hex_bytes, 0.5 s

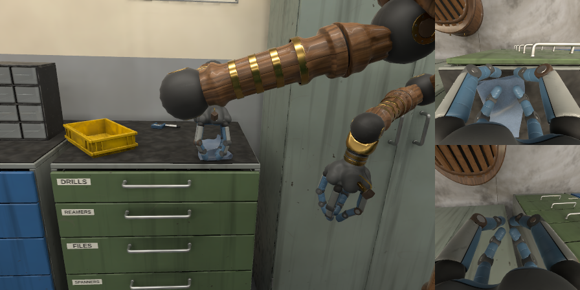R 366 477 813, -13 98 12, -74 -18 65, 20, tips 0 -20 179, 20 0 179, 0 20 179, -19 0 179. L -10 371 1017, 0 99 -14, -66 -10 -75, 45, tips 0 32 179, 32 0 178, 0 -32 178, -32 0 179. Camera 1344, 1 31 95, 100 -3 0

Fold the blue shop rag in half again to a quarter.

800800800800800800E4880080080080080080080080080080080080089088E84D8AB7447FFC55800800800800800800800800800800800800
